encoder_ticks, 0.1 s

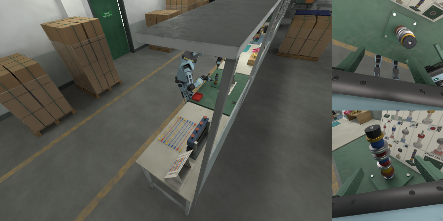R joints 46 55 -57 136 4 -38 -128, 441 -108 995, 74 60 -31, 63 -78 0, 110. L joints 124 14 -94 83 106 -92 61, 490 31 1125, 0 0 -100, -14 -99 0, 94. Torso joints 477. Base. Camera 442 -2267 2272, -28 67 -69, 94 32 -7
2566,2673,1397,3592,2097,1610,589,110,3457,2209,977,2992,3259,997,2737,94,477,0,0,2048

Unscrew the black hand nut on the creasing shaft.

2567,2672,1397,3593,2097,1609,588,110,3445,2161,975,2947,3252,1005,2768,77,477,0,0,2048
